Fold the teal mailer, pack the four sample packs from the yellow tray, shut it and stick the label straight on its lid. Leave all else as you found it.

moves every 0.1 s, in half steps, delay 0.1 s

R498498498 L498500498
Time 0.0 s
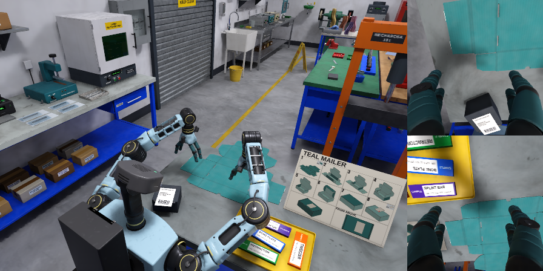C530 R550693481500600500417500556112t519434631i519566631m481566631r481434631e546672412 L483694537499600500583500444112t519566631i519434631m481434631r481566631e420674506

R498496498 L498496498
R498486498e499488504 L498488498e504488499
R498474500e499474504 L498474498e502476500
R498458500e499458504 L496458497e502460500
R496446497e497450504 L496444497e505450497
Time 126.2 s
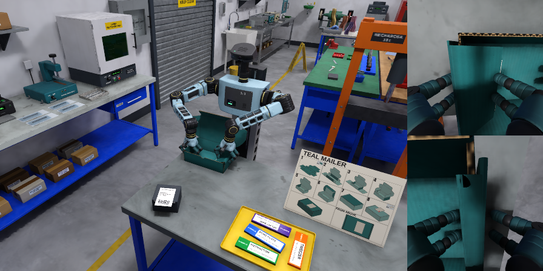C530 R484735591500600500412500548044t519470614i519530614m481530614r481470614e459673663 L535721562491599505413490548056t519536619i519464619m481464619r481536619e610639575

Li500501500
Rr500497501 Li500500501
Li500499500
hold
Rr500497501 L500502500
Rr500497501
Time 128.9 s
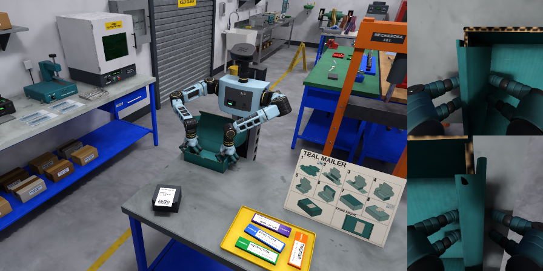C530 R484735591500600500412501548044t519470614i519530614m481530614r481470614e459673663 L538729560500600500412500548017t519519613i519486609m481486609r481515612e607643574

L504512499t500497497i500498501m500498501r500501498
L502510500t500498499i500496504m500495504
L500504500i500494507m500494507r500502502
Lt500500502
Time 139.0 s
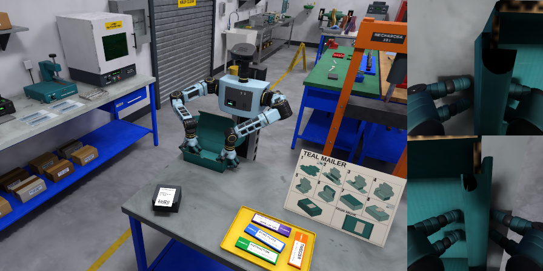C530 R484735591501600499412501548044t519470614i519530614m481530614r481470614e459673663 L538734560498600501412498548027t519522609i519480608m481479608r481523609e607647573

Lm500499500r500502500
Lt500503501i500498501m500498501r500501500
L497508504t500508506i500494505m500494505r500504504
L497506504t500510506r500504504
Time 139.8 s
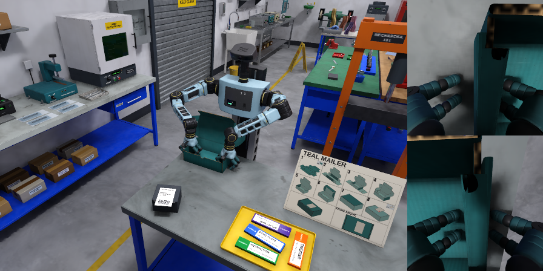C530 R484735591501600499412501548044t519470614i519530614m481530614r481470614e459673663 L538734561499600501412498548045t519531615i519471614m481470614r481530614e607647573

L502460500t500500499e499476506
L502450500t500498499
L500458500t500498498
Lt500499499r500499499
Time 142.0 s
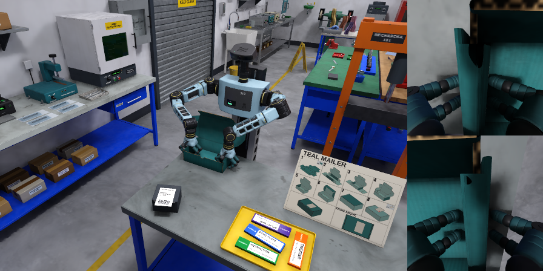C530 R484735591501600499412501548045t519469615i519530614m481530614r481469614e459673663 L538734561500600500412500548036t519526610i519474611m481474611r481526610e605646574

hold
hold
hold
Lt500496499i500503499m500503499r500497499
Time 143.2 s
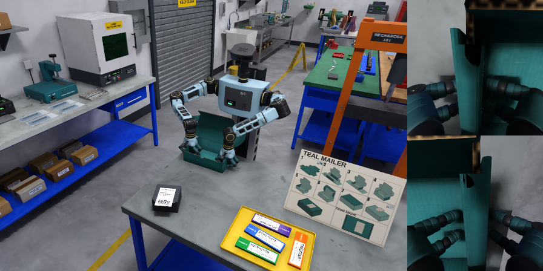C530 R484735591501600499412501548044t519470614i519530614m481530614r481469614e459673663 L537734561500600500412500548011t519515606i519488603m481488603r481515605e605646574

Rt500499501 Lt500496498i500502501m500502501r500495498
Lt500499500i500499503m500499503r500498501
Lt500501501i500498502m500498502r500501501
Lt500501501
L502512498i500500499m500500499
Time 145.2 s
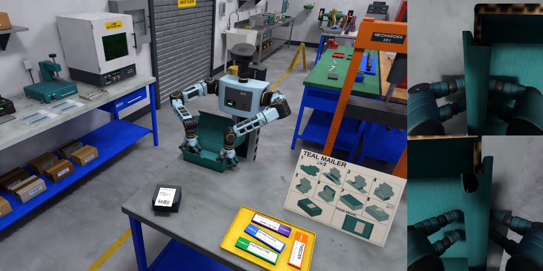C530 R484735591501600500412501548044t519470614i519530614m481530614r481470614e459673663 L538733561500600500412500548010t519514607i519488607m481488607r481512606e606646574

Lt500501502i500497503m500497503r500503503
Li500498502m500498502
Lr500502502
hold
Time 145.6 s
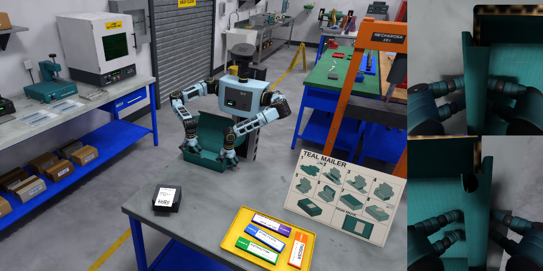C530 R484735591501600500412501548044t519470614i519530614m481530614r481470614e459673663 L538733561500600500412500548014t519515609i519485609m481485609r481516609e606646574

L500506500r500500501
L500510500r500499500
L500514500
L502518498r500499499
L502518498
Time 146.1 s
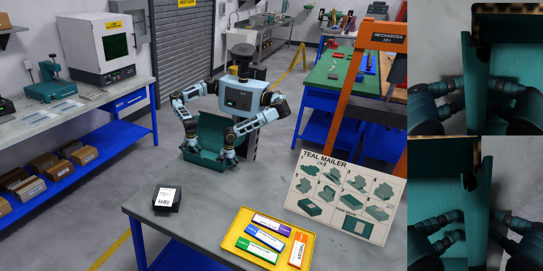C530 R484735591501600500412501548044t519470614i519530614m481530614r481470614e459673663 L537734561500600500412500548014t519515609i519485609m481485609r481516610e606646574

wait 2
L502508500
L502502498
L502498498t500499499
L504498499
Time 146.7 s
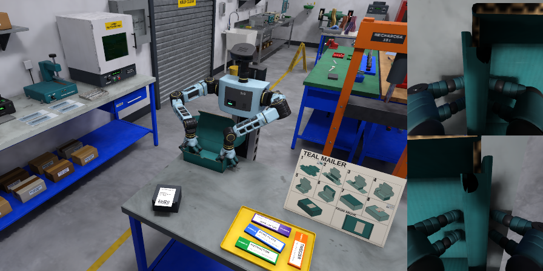C530 R484735591501600500412501548044t519470614i519530614m481530614r481470614e459673663 L537734561500600500412500548014t519515609i519485609m481485609r481516609e606646574

hold
L504502499r500499499
L504504499
L504508499
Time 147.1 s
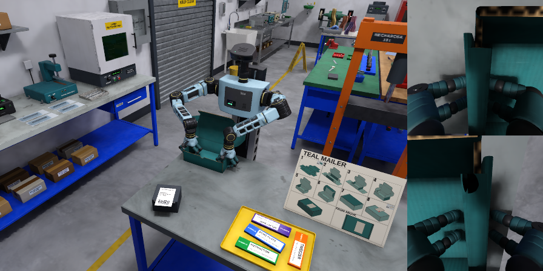C530 R484735591501600500412501548044t519470614i519530614m481530614r481470614e459673663 L538733561500600500412500548014t519515609i519485609m481485609r481515609e606646574

Rr500498501 L504512499
L504514499
L504516499
L504516499
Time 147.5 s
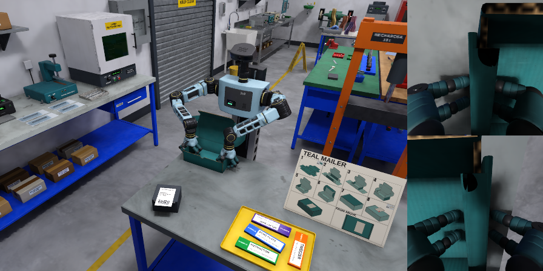C530 R484735591501600500412501548044t519470614i519530614m481530614r481470614e459673663 L538734560500600500412500548013t519515608i519485609m481485609r481515609e606647574

Lt500500501r500499500
L504516499
hold
hold
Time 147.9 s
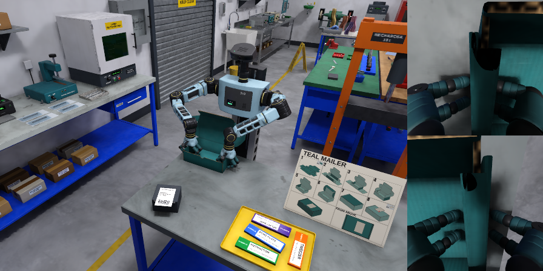C530 R484735591501600500412501548044t519470614i519530614m481530614r481470614e459673663 L538734560500600500412500548014t519515609i519485609m481485609r481515609e606647574

Lr500500501
L502512500
L502508502
L499500504
L497494504
Rt500499500 L495490503t500500499
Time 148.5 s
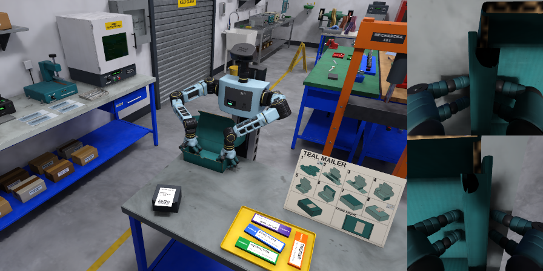C530 R484735591501600500412501548044t519470614i519530614m481530614r481470614e459673663 L538734561500600500412500548014t519515610i519485609m481485609r481515610e606646574

L495488503
L495488503
Lr500500499
L500496500
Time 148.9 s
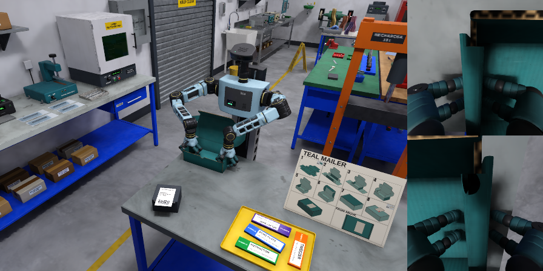C530 R484735591501600500412501548044t519470614i519530614m481530614r481470614e459673663 L537732561500600500412500548014t519515609i519485609m481485609r481515610e606646574

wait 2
Lr500499499
hold
L504500499
Lt500500501r500499499
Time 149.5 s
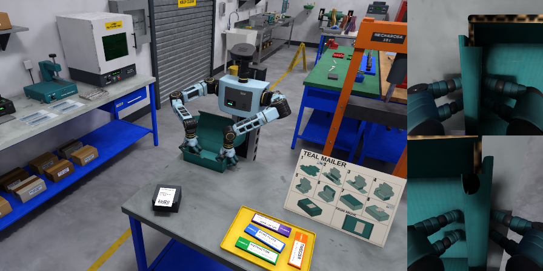C530 R484735591501600500412501548044t519470614i519530614m481530614r481470614e459673663 L537732561500600500412500548014t519515609i519485609m481485609r481515609e606646574

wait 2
Lt500499500
hold
Lt500499499
L502502498r500499499
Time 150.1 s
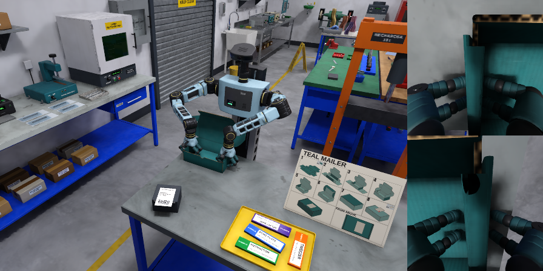C530 R484735591501600500412501548044t519470614i519530614m481530614r481470614e459673663 L538732561500600500412500548014t519515610i519485609m481485609r481515609e606646574

L505506497
L509508495
L509508495r500499500
L509510495
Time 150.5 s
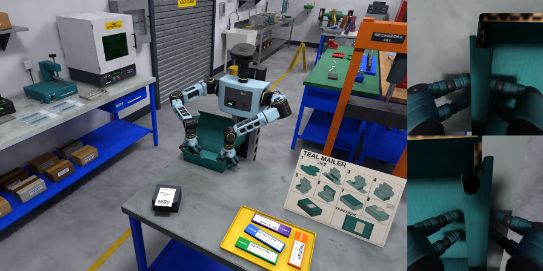C530 R484735591501600500412501548044t519470614i519530614m481530614r481470614e459673663 L538733560500600500412500548014t519515609i519485609m481485609r481515608e607646574

L507510497
L509512497
L509514497r500499500e496502499
L509516497
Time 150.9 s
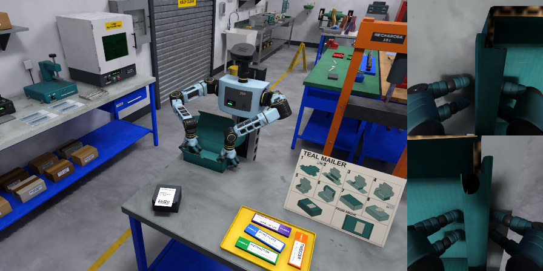C530 R484735591501600500412501548044t519470614i519530614m481530614r481470614e459673663 L539734560500600500412500548015t519516609i519485609m481485609r481516609e607646574

L507514497r500498500
L507514497
hold
Lr500497500
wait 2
L507510497
L507508497t500498500
L507504497r500496499
L507502497
L504502499r500496498
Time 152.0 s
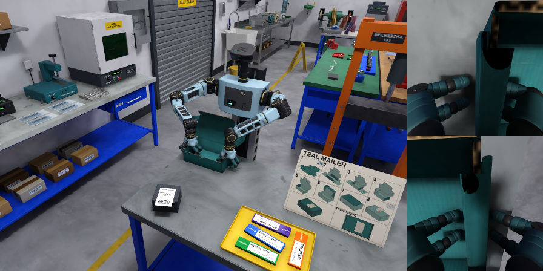C530 R484735591501600500412501548044t519470614i519530614m481530614r481470614e459673663 L539734560500600500412500548015t519516610i519485609m481485609r481516610e607646574

L504500499t500497499
hold
L504498499t500497498
Lr500495497
L502496498
L498494500
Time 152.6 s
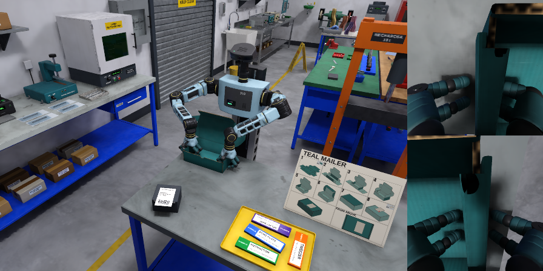C530 R484735591501600500412501548044t519470614i519530614m481530614r481470614e459673663 L539734560500600500412500548014t519515610i519485609m481485609r481516610e607646574

L496490501r500495496
Rt499499501 L493488503
L493488503
hold
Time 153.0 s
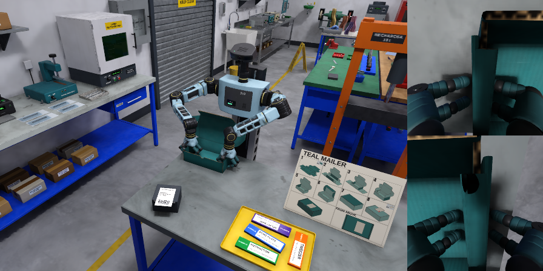C530 R484735591501600500412501548044t518470614i519530614m481530614r481470614e459673663 L538732560501600500412500548013t519514608i519485609m481485609r481513608e606645574

Lt500501500r500498498
Rt500498501 L500498500r500499499
Lt500502501r500500499
Lr500501500
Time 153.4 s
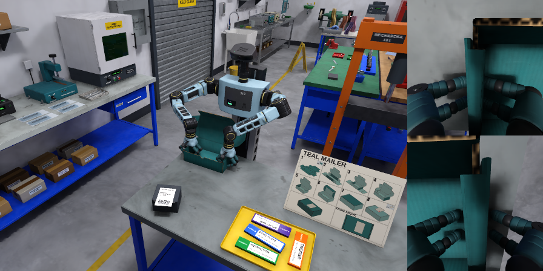C530 R484735591501600499412501548044t518470614i519530614m481530614r481470614e459673663 L538732561500600500412500548013t519514608i519485609m481485609r481512607e606645574

hold
hold
Lr500500501
Lt500508500i500491500m500491500r500509501
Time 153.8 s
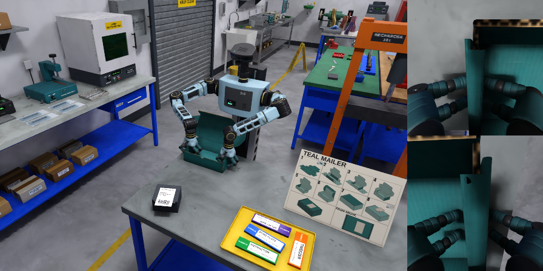C530 R484735591501600499412501548044t519470614i519530614m481530614r481470614e459673663 L538732561500600500412500548014t519515609i519485609m481485609r481514608e606645574

L502498500t500512503i500487503m500487503r500516504
L502496502m500489503r500517504
L502492502t500506502r500514503
L502492502t500503501r500505501
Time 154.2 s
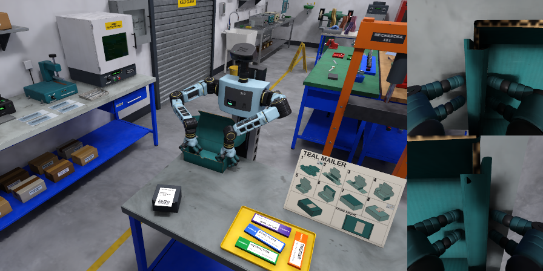C530 R484735591501600499412501548044t519470614i519530614m481530614r481470614e459673663 L538731561500600500412500548036t519526612i519474611m481474611r481527612e606645574

L502494500i500499500r500501500
Lr500499499
hold
hold
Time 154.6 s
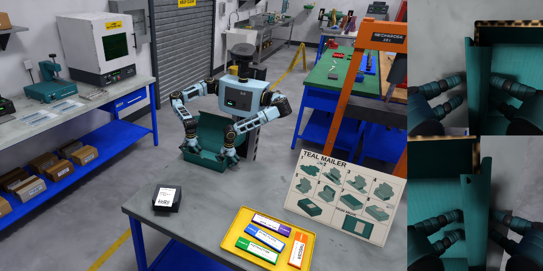C530 R484735591501600499412501548044t519470614i519530614m481530614r481470614e459673663 L538730561500600500412500548040t519528612i519472612m481473612r481528612e607644574

L500502500497500495500i500506497m500505497
L500504500495500491500i500509497m500509497
L500508500494500489500i500510498
L500510500494500489500i500506499m500506499r500501501
L502510498i500505500m500505500
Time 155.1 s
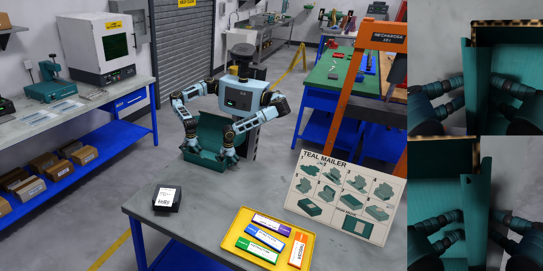C530 R484735591501600499412501548044t519470614i519530614m481530614r481470614e459673663 L538731561505600498412505548031t519528612i519481609m481480609r481527612e603644575

L502510498t500492497i500508495m500509495r500489495
L502510498t500485491i500516487m500516487r500478486
L502510500t500481487i500519481m500519481r500472479
L502510500t500488492i500514488m500514488r500481486
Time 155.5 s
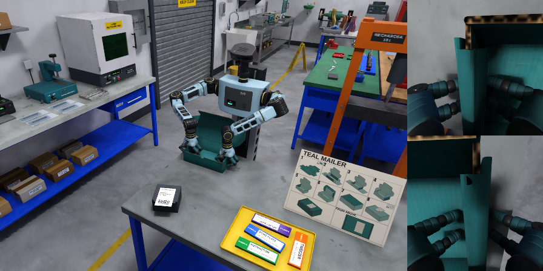C530 R484735591501600499412501548044t519470614i519530614m481530614r481470614e459673663 L538732560507600497412508548016t519521609i519489605m481489605r481520609e602645575

L498508502t500490492i500516491m500516491r500485489
L500510502t500495495i500513495m500513495r500489493e499518496
L500514502t500498497i500509498m500509498r500493497e503524494
L500518502t500500499i500506499m500506499r500496498
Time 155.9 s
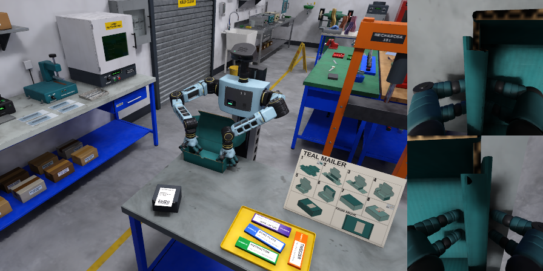C530 R484735591501600499412501548044t519470614i519530614m481530614r481470614e459673663 L539733560507600496412508547004t519514606i519495603m481495603r481513605e603646574

Rr500498501 L498520502t500501500i500503501m500503501r500498500
L498520502t500502500i500501502m500501502r500499501
Lt500502501m500500503r500500502
Li500501502
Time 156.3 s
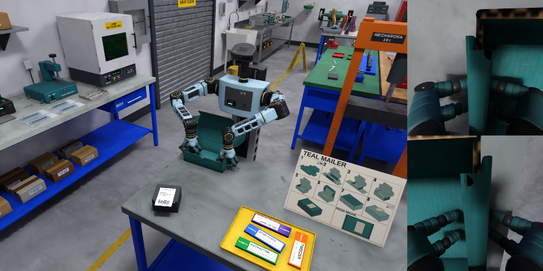C530 R484735591501600499412501548044t519470614i519530614m481530614r481470614e459673663 L539734560507600497412507547007t519517607i519494605m481494605r481515605e604647574

Li500502500m500502500
Lt500498502i500491503m500491503r500500503
Li500489503m500489503
Li500489503m500489503r500499503
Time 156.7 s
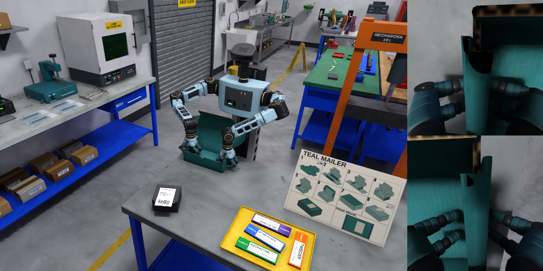C530 R484735591501600499412501548044t519470614i519530614m481530614r481470614e459673663 L539734560507600497412507548010t519517608i519490608m481490608r481516608e603648574

Li500496501m500496501r500499502
Lt500497498i500505497m500505497r500496498
L500516500t500491494i500516490m500516490r500487490
Rt500499500 L500518502t500487489i500521482m500522482r500480482
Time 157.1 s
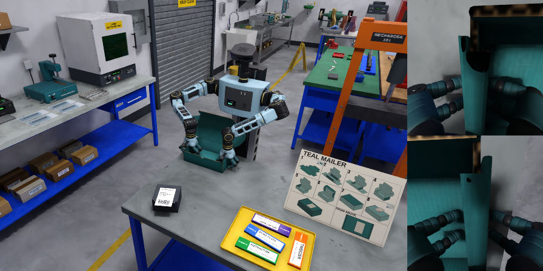C530 R484735591501600499412501548044t519470614i519530614m481530614r481470614e459673663 L538734560506600497412507548012t519514608i519486608m481486608r481514609e604648574

Lt500487489i500518483m500519483r500480480
L502518500t500489491i500514488m500514488r500482483
Lt500491492i500512490m500512490r500484485
Lt500492493i500511491m500510491r500485486
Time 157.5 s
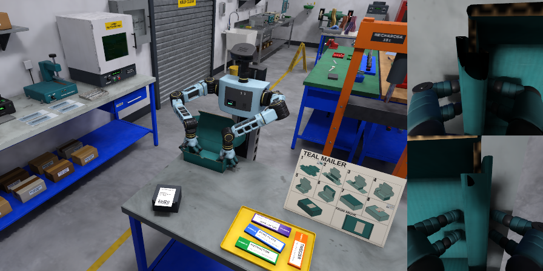C530 R484735591501600500412501548044t519470614i519530614m481530614r481470614e459673663 L538734560506600498412506548003t519512607i519492605m481493605r481512608e604648574

Lt500492494i500510492m500510492r500486488
Lt500493494i500509492m500509492r500487488
Li500509493m500508493r500487489
Lt500495496i500507495m500506495r500490492
L502518502t500498498i500502498m500502498r500496497
L502516502t500501500i500499500m500499500r500501500
L502512502t500503500i500497500m500497500r500503500
L500508502t500505500i500495500m500495500r500505500
L500500502t500514504i500482504m500482504r500514502
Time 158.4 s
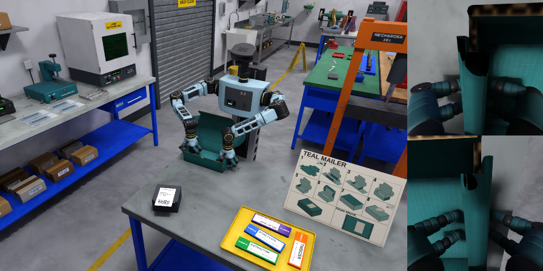C530 R484735591501600500412501548044t519470614i519530614m481530614r481470614e459673663 L538734560506600498412507548010t519516607i519489606m481489606r481516609e604648574

L500492502t500513504i500483505m500483505r500514503
L498484502500500500500t500508503r500509502
Rt501499501 L497476504500500502500m500494502
L498480502501500504500m500498502r500501501
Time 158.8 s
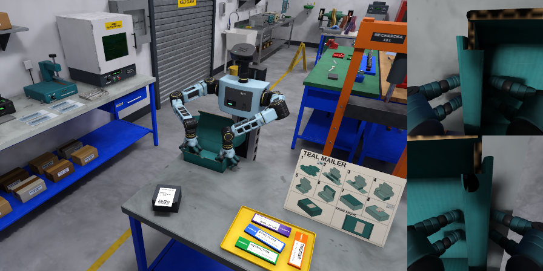C530 R484735591501600500412501548044t519470614i519530614m481530614r481470614e459673663 L538733560507600498412507548037t519527611i519474611m481474610r481527611e604647574

L500488502i500499501m500499501
hold
Rr500498501 L500498500500500500500
hold
hold
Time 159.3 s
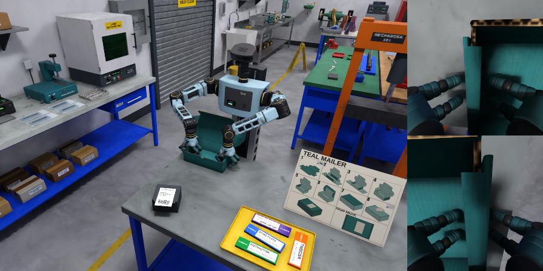C530 R484735591501600499412501548044t519470614i519530614m481530614r481470614e459673663 L538730561505600498412505548038t519527611i519473612m481473611r481528612e605646574

R502504502t500498501 L498470500t500503503i500497503m500497503r500503502
R502496502t500498502 L498440500502500502500
R502486502t500498502 L500414500503500505500r500502502
R501470504 L504404503503500507500
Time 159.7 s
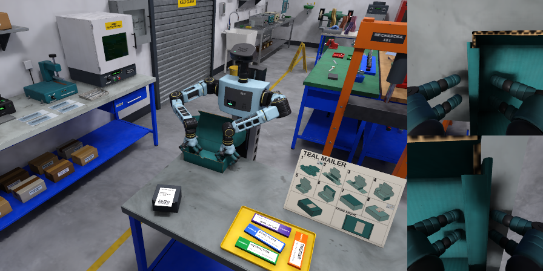C530 R484735591501600500412501548045t519469615i519530614m481530614r481469615e459673663 L538725560504600498412505548043t519530614i519470614m481470614r481530614e606644574

R499432504r500500499 L503404505503500507500
R499394504t500501499r500501499 L501410504
R500368502 L499436504
R500366500 L502466502502500500500
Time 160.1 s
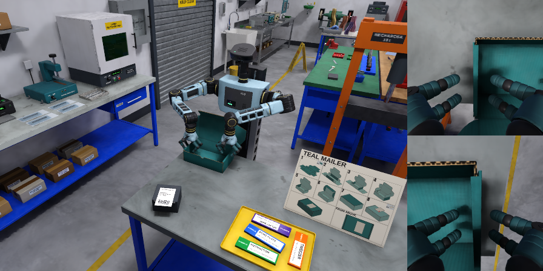C530 R484723591500600500412500548045t519469615i519530614m481530614r481469614e458670663 L538709561501600500412501548044t519530614i519470614m481470614r481530614e611639575

R500402500
R502446502
hold
hold
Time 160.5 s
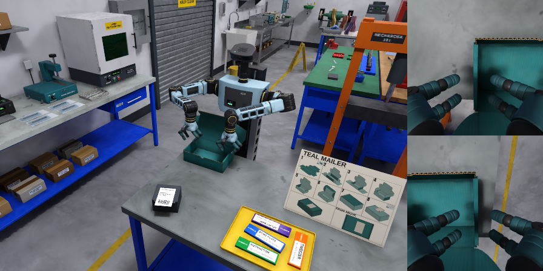C530 R484708591500600500412500548045t519469615i519530614m481530614r481470614e458663663 L538707560501600500412500548044t519530614i519470614m481470614r481530614e612637576

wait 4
L501500504
hold
hold
hold
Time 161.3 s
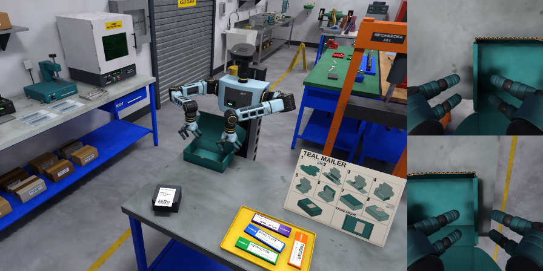C530 R484708591500600500412500548045t519469615i519530614m481530614r481470614e458662663 L538707561501600500412500548044t519530614i519470614m481470614r481530614e612637576

hold
Lt500505505i500495505m500495505r500505505
Lt500516513i500484513m500484513r500516513
Lt500528516i500472516m500472516r500528516
Lt500527511i500471512m500471512r500529512
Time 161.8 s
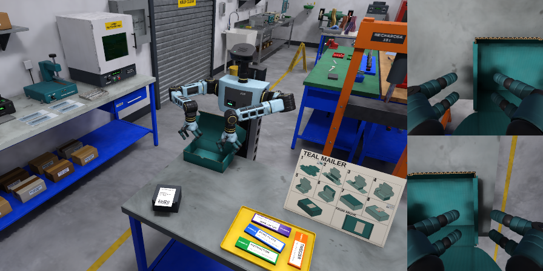C530 R484708591500600500412500548045t519469615i519530614m481530614r481470614e458662663 L538707561501600500412500548075t519546627i519456626m481456626r481544626e612637576

Lt500516505i500482506m500481506r500518506
Lt500509500i500489501m500489501r500511501
hold
hold
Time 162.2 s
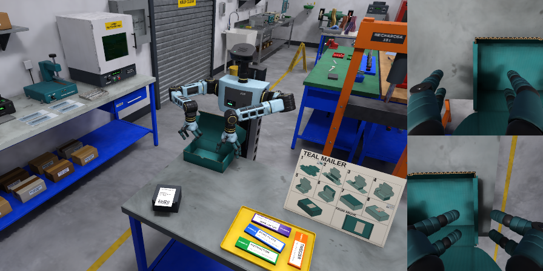C530 R484708591500600500412500548045t519469615i519530614m481530614r481470614e458662663 L538707561501600500412500548112t519564631i519436632m481436631r481564631e612637576

hold
Rt500496505i500505506m500505506r500495506
Rt500484513i500516514m500516514r500484514
Rt500473515i500528516m500528516r500472516
Rt500473511i500529511m500529511r500471511
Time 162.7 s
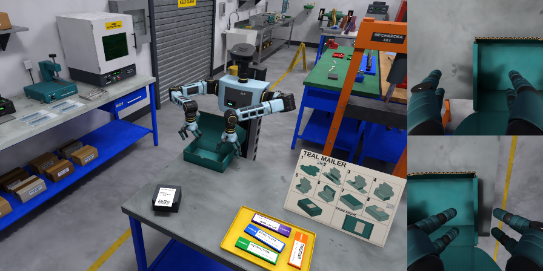C530 R484708591500600500412500548064t519459624i519539623m481539623r481460623e458662663 L538707561501600500412500548112t519566631i519434631m481434631r481566631e612637576

Rt500484504i500519505m500519505r500482505
Rt500491501i500511501m500512501r500489501
Ri500505500r500495500
Rm500503500
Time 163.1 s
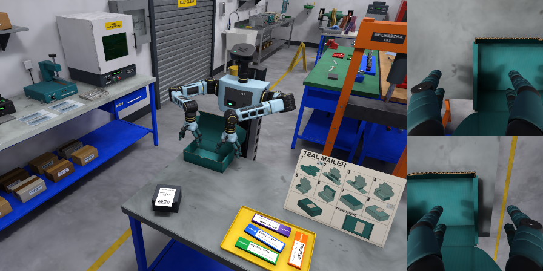C530 R484708591500600500412500548112t519435631i519565631m481565631r481435631e458662663 L538707561501600500412500548112t519566631i519434631m481434631r481566631e612637576

R495498505500498500500t500505500i500493500m500493500r500506500 L509498497t500494500i500506500m500506500r500494500
R468492522498484498500t500512500i500487500m500488500r500512500 L552492477501500504500t500487500i500512500m500512500r500488500e549496499
R437486541497470495500i500488500m500488500 L602484455505500509500t500488500m500511500r500488500
R416480558495460493500t500510500i500489500m500489500r500511500 L638478444506500511500t500488500i500510500m500511500r500489500
